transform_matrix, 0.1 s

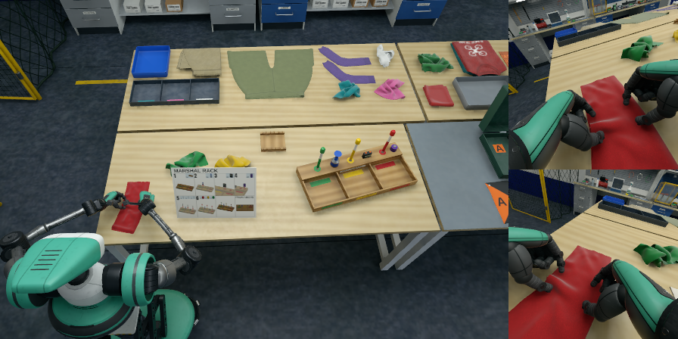R 546 -29 15, 2 42 -91, 100 0 3, 18, tips 16 23 124, 15 69 125, 6 43 74, -10 40 66, -21 39 59. L 548 61 16, 2 -42 -91, -100 0 -2, 19, tips 16 -24 125, 15 -71 126, 7 -43 74, -10 -40 66, -21 -39 60. Base. Camera -330 -622 1725, 53 -1 -84, -2 -100 0
right matrix: -0.012 1.000 0.023 0.546 0.907 0.001 0.421 -0.029 0.421 0.026 -0.907 0.015; gripper: 0.018; thumb: 0.016 0.023 0.124; index: 0.015 0.069 0.125; middle: 0.006 0.043 0.074; ring: -0.010 0.040 0.066; little: -0.021 0.039 0.059
left matrix: -0.007 -1.000 0.024 0.548 -0.905 -0.003 -0.425 0.061 0.425 -0.025 -0.905 0.016; gripper: 0.019; thumb: 0.016 -0.024 0.125; index: 0.015 -0.071 0.126; middle: 0.007 -0.043 0.074; ring: -0.010 -0.040 0.066; little: -0.021 -0.039 0.060
base: 0.000 0.000 0.000

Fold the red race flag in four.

right matrix: -0.012 1.000 0.023 0.546 0.908 0.001 0.420 -0.029 0.419 0.026 -0.907 0.013; gripper: 0.000; thumb: 0.016 0.043 0.119; index: 0.017 0.052 0.120; middle: 0.006 0.043 0.071; ring: -0.010 0.040 0.063; little: -0.020 0.039 0.056
left matrix: -0.007 -1.000 0.024 0.548 -0.906 -0.003 -0.423 0.061 0.423 -0.025 -0.906 0.013; gripper: 0.011; thumb: 0.015 -0.026 0.125; index: 0.015 -0.069 0.126; middle: 0.006 -0.043 0.074; ring: -0.010 -0.040 0.067; little: -0.020 -0.039 0.060
